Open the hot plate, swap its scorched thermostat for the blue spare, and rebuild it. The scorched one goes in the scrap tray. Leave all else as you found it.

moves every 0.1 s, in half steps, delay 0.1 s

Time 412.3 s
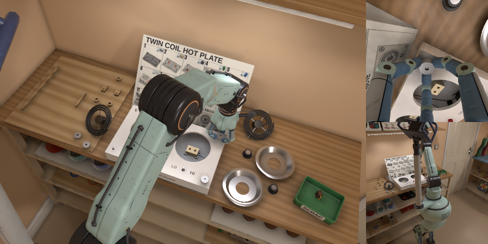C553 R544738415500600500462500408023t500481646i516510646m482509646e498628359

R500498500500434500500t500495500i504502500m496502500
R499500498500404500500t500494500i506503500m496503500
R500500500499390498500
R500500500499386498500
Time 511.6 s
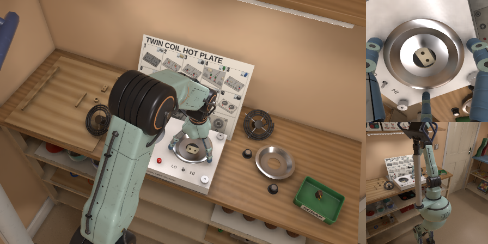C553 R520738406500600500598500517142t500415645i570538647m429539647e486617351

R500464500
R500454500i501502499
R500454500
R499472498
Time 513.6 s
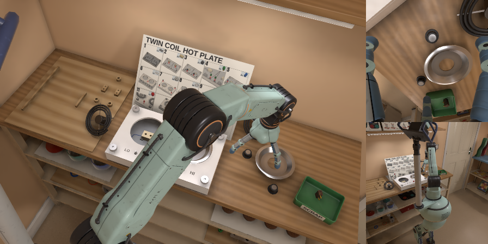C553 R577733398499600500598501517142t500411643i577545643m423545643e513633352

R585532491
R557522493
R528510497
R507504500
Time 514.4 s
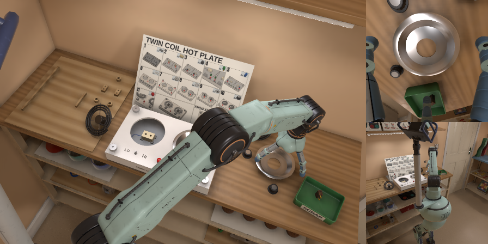C553 R597740396500600500599500517142t500411643i577545643m423545643e527648353

R491546511
R491548509
R495536504502500499500
R498522501
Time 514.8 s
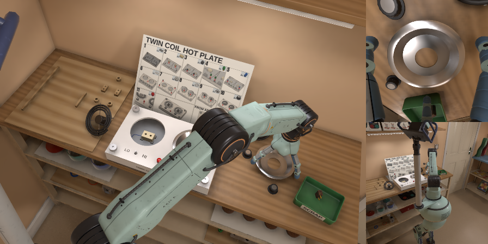C553 R595749398500600500599500517142t500411643i577545643m423545643e527651356

hold
hold
hold
Rt500514504i487492504m511493504
hold
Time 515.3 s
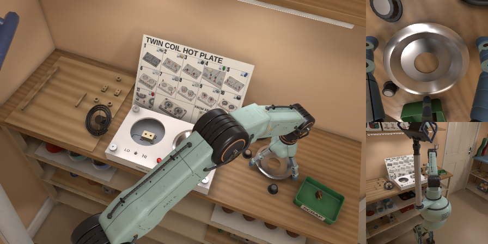C553 R595751398500600501599500517142t500411643i577545643m423545643e528652356

Ri490494502m509495503
Rt500503500i489494500m511494501
Rt500492498i496498502m506497502
Rt500496500i492495504m510495504
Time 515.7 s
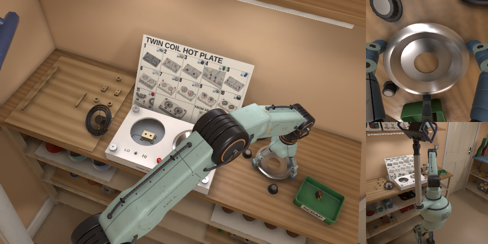C553 R595751398500600501599500517139t500422646i566538646m432539646e528652356

Rt500503502i490495504m510495504
Rt500504502i489494503m510495503
R500500500t500510503i486492501m514493501
R502496499
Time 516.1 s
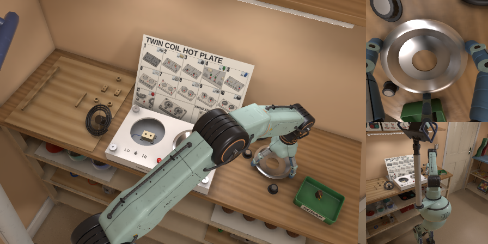C553 R595751398500600501599499517138t500417646i564537648m436536648e528652356

R500484497m513493501
R500468497498500501500t500509503
R499460498
R500458500
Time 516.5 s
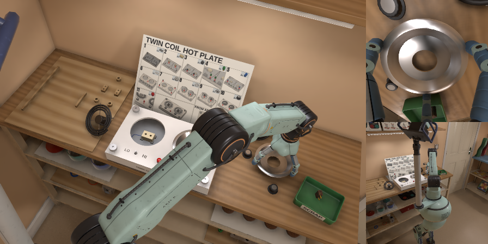C553 R595747398500600500599500517137t500417646i564536646m436536646e527650355

R500468500
hold
hold
R500500500
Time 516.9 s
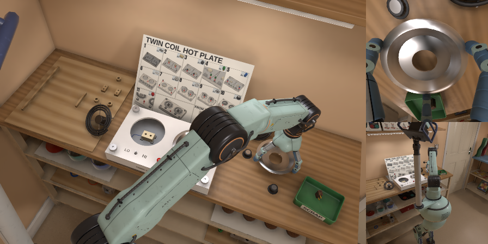C553 R595742398500600500599500517137t500417646i564536646m436536646e526648354

hold
R487496499500494500500
R466492497500484500500
R438484496500470500500
R406476494500454500500
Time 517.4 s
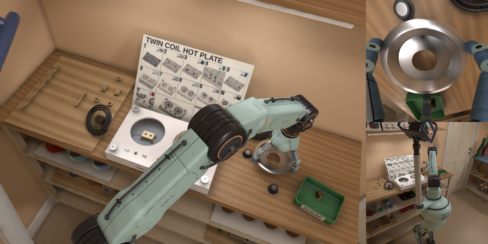C553 R591741397500600500597500523137t500417646i564536646m436536646e524645354

R384472493500444500500
R377470490500442500500
R374472497498438501500
R376478506498438501500
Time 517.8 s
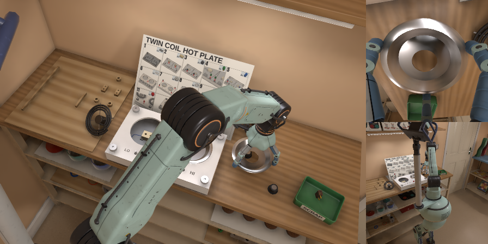C553 R568735396501600501581499558137t500417646i564536646m436536646e508628351

R375482514498436501500
R374484520498436501500t500508503i486492503m512493503
R373486525498436501500
R374486527498436501500
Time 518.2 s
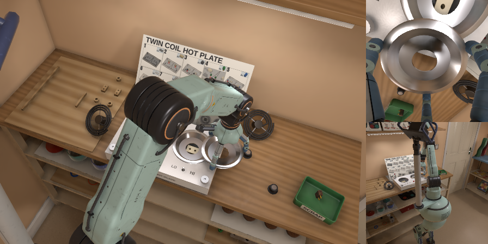C553 R541731398501600500545499589137t500417646i564536646m436536646e492617347

R375486529500436503500
R377490532500436503500
R380494540498436501500
R381498551498436501500
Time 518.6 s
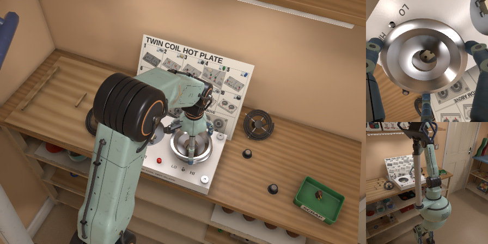C553 R513729404501600500498500600137t500417646i564536646m436535647e480612344

R383502557500438503500i487491502
R389504558500440503500
R403504550501448502500
R428504537501462502500
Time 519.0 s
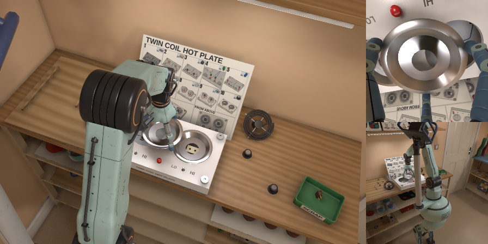C553 R488729415501600500452501588137t500417646i564535646m436535647e473613348

R458502523501478502500
R484500512
R497500502500498503500
hold
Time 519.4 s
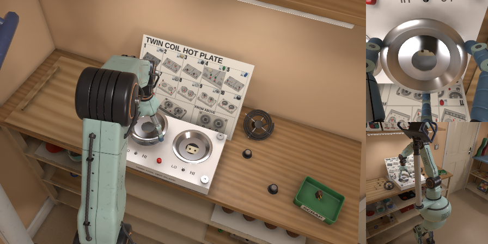C553 R478729421501600500436500577137t500416646i564535646m436535647e470614351

hold
R500512503
R499526506
R499536506
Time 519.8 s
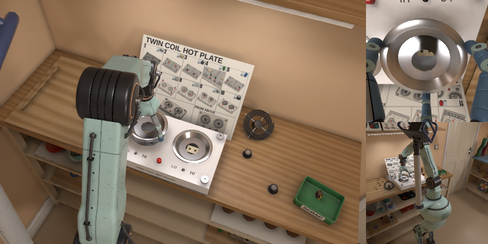C553 R478730421500600500436500577137t500416646i564535646m436535647e470615352

R499540506
R500532503
R500518500502500499500
hold
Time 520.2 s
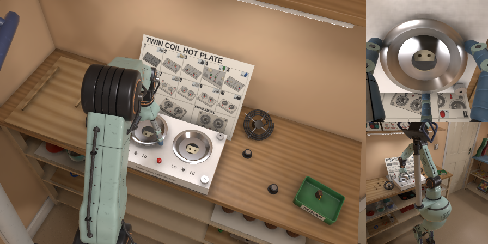C553 R477738422500600500436500577137t500416646i564535646m436535647e471618357

R500500500t500508503i487492503
hold
R500500500
Rt500506502i490494502m509495502
Rt500502501i497498501m503498501
R500498500t500499500i501501500m499501500
Rt500497499i503502500m497502500
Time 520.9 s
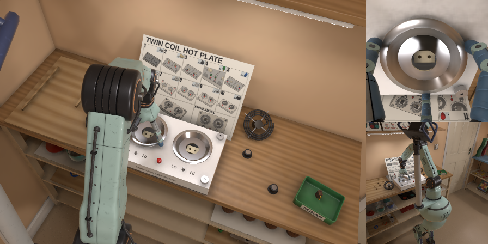C553 R477739422500600501436500577138t500416645i564535646m436535647e471618357

R500496500t500495498i504503500m496503500
Rt500493496i511508497m489508497
R500494500t500498498
R500480500
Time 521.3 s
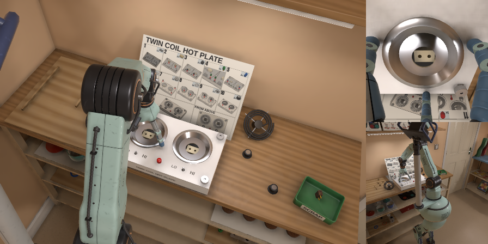C553 R477738422500600501436500577142t500411643i570539646m430539646e470618357

R500464500t500503501i502502499
R500454500
R500454500
R500470500
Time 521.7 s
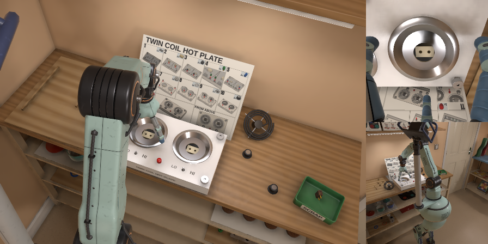C553 R477732422500600501436500577142t500412643i576544644m424543644e470615353

R500490500
hold
hold
R512496482501504502500t500505503i496497503m504498503
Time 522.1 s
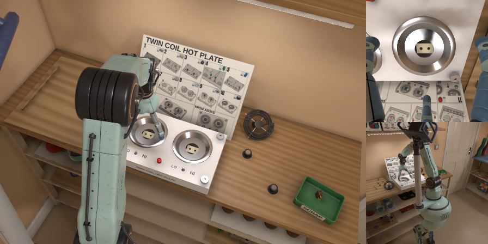C553 R477728422500600501436500577142t500412643i576544644m424543644e470614351

R527492458503510500500i494497503m506497503
R546486434506518501500i496498502m504498502
R563484420510524503500t500503501i495497502m506497502
R583488430512532503500t500501500i500500501m500501500
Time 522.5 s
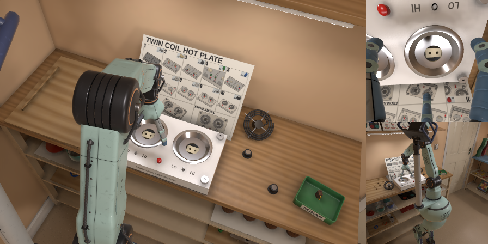C553 R483726414500600503442497582142t500417646i572541646m428541646e471611344

R599496456514540505500i501500500m499501500
R612506484513544508500t500499500
R623510500515550511500
R628512506518552512500
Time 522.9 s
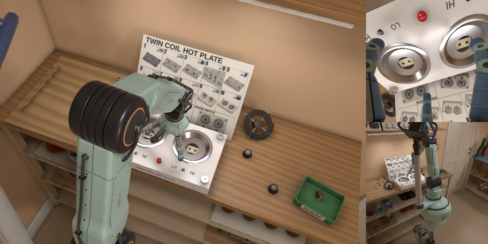C553 R504725404497599514468486594142t500418646i572541646m428542646e474608335

R628512506517550513500
R628512506516550515500
R626512507517550517500
R626512507517550517500
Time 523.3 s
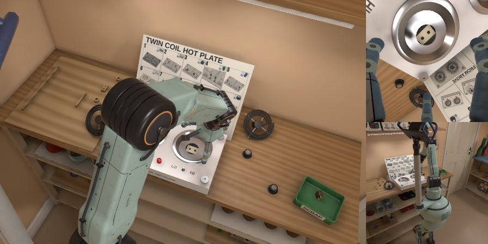C553 R531728405494596528508472596142t500417646i572541646m428542646e487613340

R625512506517550520500
R626512507516550523500
R623514510516546523500
R614516524516542523500
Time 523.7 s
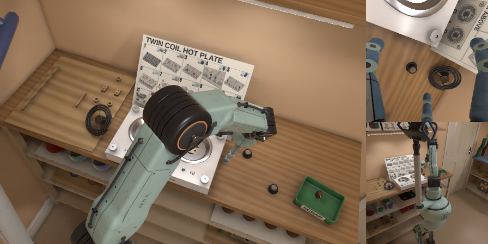C553 R559730407492590542547466581142t500417646i572541646m428542646e504622344

R600520543514538522500
R578526570511530519500
R557528589509522516500
R537524579507516510500
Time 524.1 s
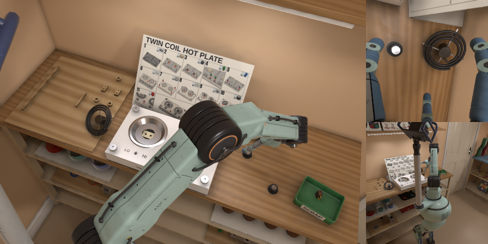C553 R581734416491585552573470561142t500417646i572541646m428542646e521637348

R522518558505510506500
R508508531504506502500
R501502512
hold
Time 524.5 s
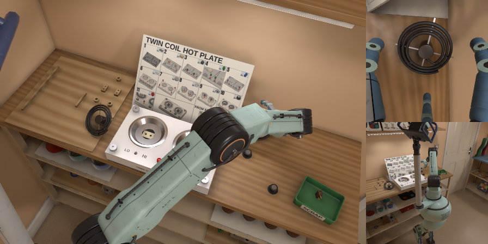C553 R587738429490582556580473554142t500417646i572541646m428542646e526648354

R498500501
hold
hold
R491512509
R486526518
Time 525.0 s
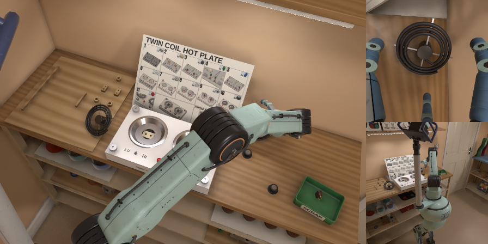C553 R587738429491582556580472553142t500417646i572541646m428542646e526648354

R483534525500498500500
R486534525
R491526519
R495514511
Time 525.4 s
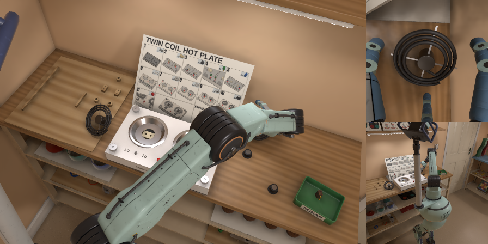C553 R584744434490582556579472554142t500417646i572541646m428542646e526651357

R500506503
R500502500
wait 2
Rt500513500i489494500m511493500
hold
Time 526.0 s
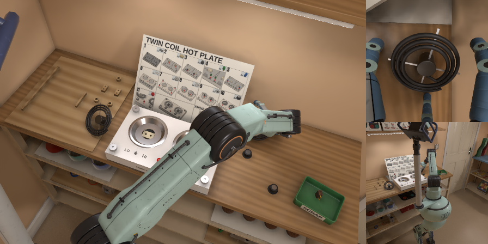C553 R583746435490582556579472554142t500417646i572541646m428542646e526652358

Rt500511500i490494500m509494500
Rt500507500i490495500m505497500
Rt500494500i490494500m498501500
R500500500t500499501i495497501m506496501
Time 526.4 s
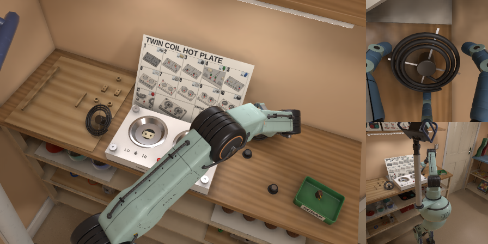C553 R583746435490582556579472554125t500430647i560534647m438536647e526652358

Rt500510502i485491502m519489502
Rt500522503i473485501m532482501
Rt500524502i469483499m533481500
Ri469483499
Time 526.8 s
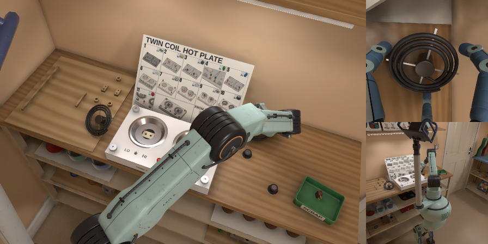C553 R584746435490582556579472554122t500429647i557532647m440535647e526652358

Rm531480500
R500500500499500498500
R500496500
R500492500
R502478499
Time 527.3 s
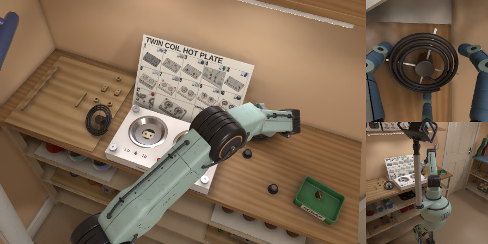C553 R583746435491582556579472554121t500429648i556532647m440535647e526652358

R502458499
R500452500
R499456498498500501500
R500470500
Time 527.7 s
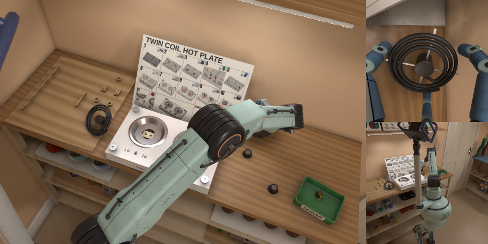C553 R584739435491582556579472554121t500429647i556532647m440535647e524648357

R500486500
hold
hold
R507490483498502501500
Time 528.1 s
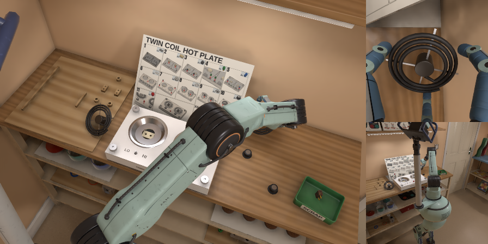C553 R584735435491583555579473554121t500429647i556532647m440535647e524647356

R516476461496504501500
R523460436494504502500
R523450419491506501500
R494452420485510503500
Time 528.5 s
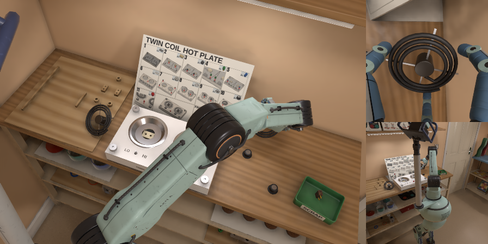C553 R587730427491584554581475553121t500429647i556532647m440535647e524643352

R457460430479514505500
R421470441476518505500
R396476449475520506500i472483499m532479500
R384480453472520506500
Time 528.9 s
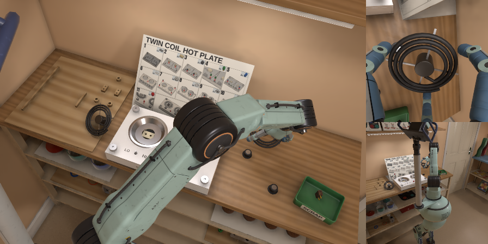C553 R579722411494590543587483547121t500429647i555532647m440535647e514629345

R384482456472520506500
R384486463471522504500
R382492474472522503500
R383506498474520502500
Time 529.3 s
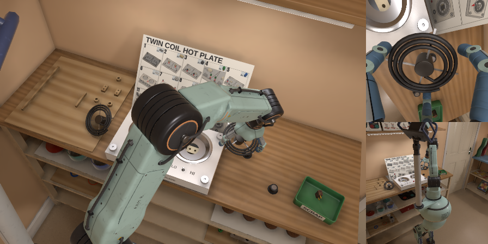C553 R555719401497597525594494535121t500429647i556532647m440535647e495616340

R385520522475518503500
R393530536478516501500
R403538536483516500500
R432544525488512501500
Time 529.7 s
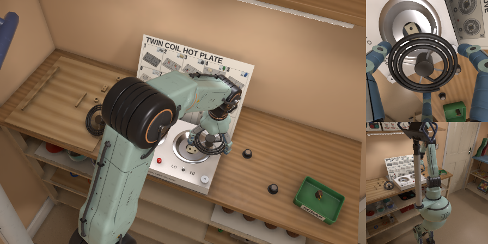C553 R530722403499600508598499522121t500429647i556531647m440535647e484612342

R462546515493506500500
R486538508
R494528502
R499514498
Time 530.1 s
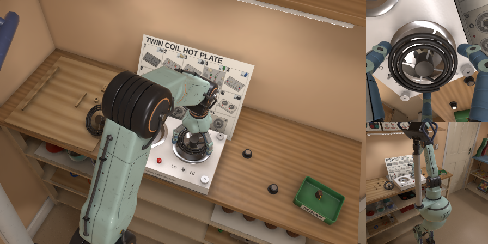C553 R520732407500600501599499516121t500428647i556531647m440534647e484615348

hold
hold
hold
R500504500
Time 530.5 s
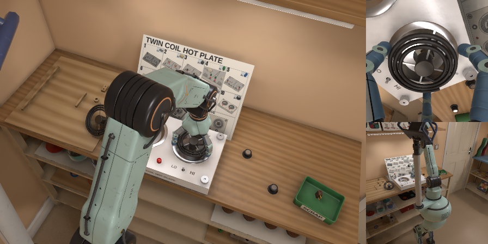C553 R520734407500600502599500516121t500428647i556531647m440534647e484616349

R500508500498500501500
R500512500
R500514500
R499512498
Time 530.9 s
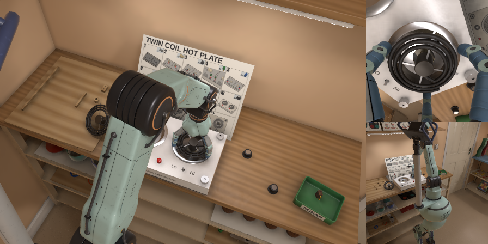C553 R520736407500600501599500516121t500428647i556531647m440534647e485617350

R500506500
R500502500
R500500500500502500500
hold
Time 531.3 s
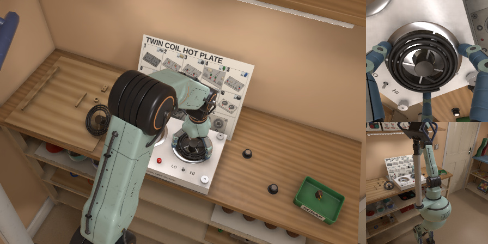C553 R520738407500600501599500516121t500428647i556531647m440534647e486617351

hold
Rt500518502i479487500m524484501
Rt500506501i493496501m508494502
R500496500t500499500i501501500m499501500
R500494500t500497500i503502500m497502500
R498486497t500495500i504502500m496502500
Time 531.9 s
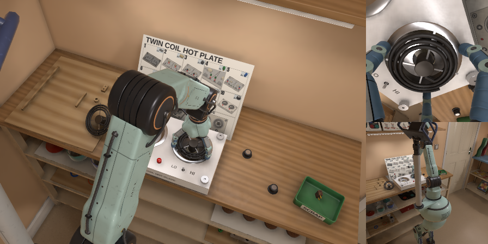C553 R520737407500600501599500515125t500427647i557532647m438535647e485617351

R495480496t500495500i509506500m494503500
R496486498t500498500i508505500m497502500
hold
R500500500
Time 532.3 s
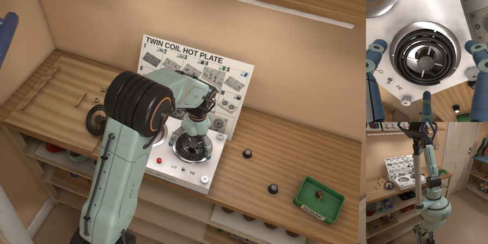C553 R519734406500600501599500515139t500422647i566538647m433539647e484616349

hold
Rt500508500i496498500m505497500
R500498497t500512500i491495500m510494500
R500496497500498500500i491495499
Rt500507499i492495499m509495499
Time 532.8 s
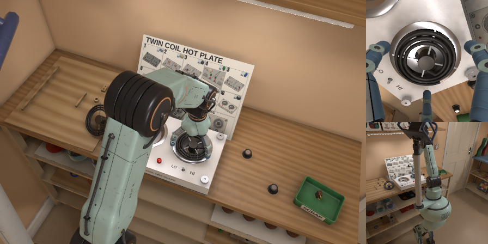C553 R519734406500600501599500515127t500430647i563536648m438536647e484616349

R500502500t500504499i491495499m509495499
R500504500t500504500i490495500m509495500
R500504500t500506500i495498500m505497500
R500506500t500508500i496498500m503498500
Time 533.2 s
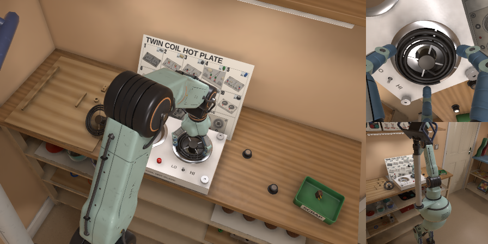C553 R519734406500600501599500516105t500437647i551530646m449529646e484616349

R500508500t500499500i496497500m505497500
R500508500t500506500i485491499m515491499
R500508500t500502500i499499500m500500501
R498508501t500504500i498499500m503498500
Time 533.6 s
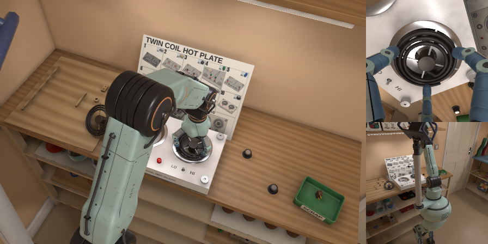C553 R519736406500600501599500516093t500442647i545526646m455526646e485616349

R498508501i507504501m494504501
R500508500i507504500m493504501
Ri508504500m492504501
Ri507504500m491505501
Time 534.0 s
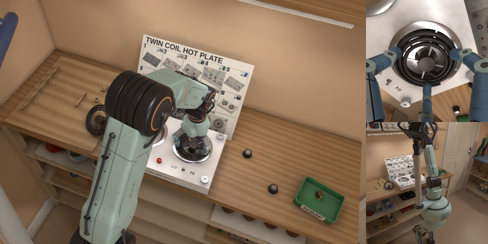C553 R519736406500600501599500516087t500445647i544525647m458525646e484616350

Ri503502500m490505501
R502504499i499500500m489506501
R502490499i498499500m488506501
R500472497m489506500
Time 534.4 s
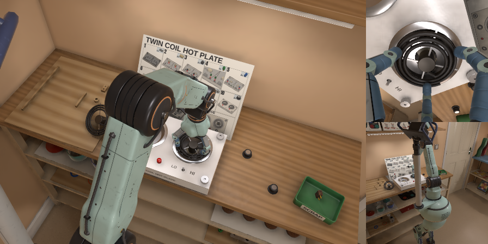C553 R519736406500600500599500516092t500445647i549529647m456525646e484616350

R500458500m499501500
R500458500i499499500m505498500
R500474500m506497500
hold
